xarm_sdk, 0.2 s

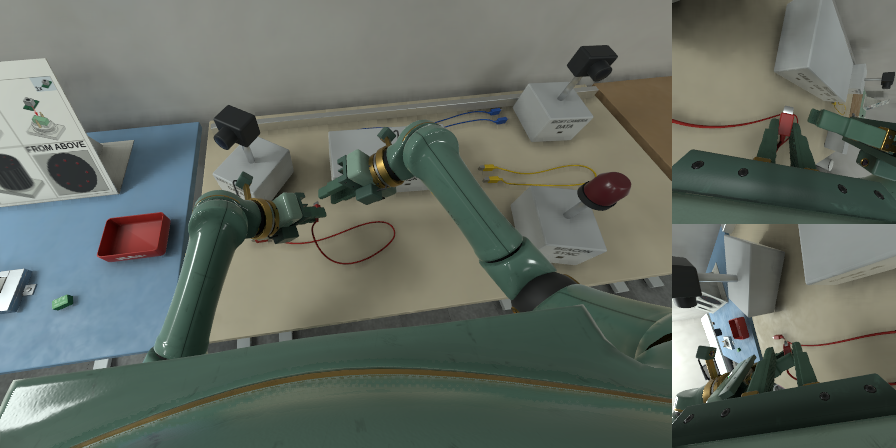R 431 -35 132, 16 70 -69, 3 -70 -71, 24. L 407 -2 99, 35 -68 -65, -4 -70 71, 16. Base. Camera 117 -8 595, 47 -6 -88, -12 -99 0
right.set_servo_cartesian([431.1, -35.5, 131.7, -134.3, -7.3, -5.4])
right.set_gripper_position(185)
left.set_servo_cartesian([407.4, -2.3, 99.3, 132.5, -15.7, 13.1])
left.set_gripper_position(123)
base.move(0.0, 0.0, 0.0)

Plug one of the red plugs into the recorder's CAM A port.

right.set_servo_cartesian([431.4, -35.6, 131.0, -134.3, -7.3, -5.4])
left.set_servo_cartesian([407.5, -2.1, 99.3, 132.5, -15.7, 13.1])
left.set_gripper_position(2)
base.move(0.0, 0.1, 0.0)
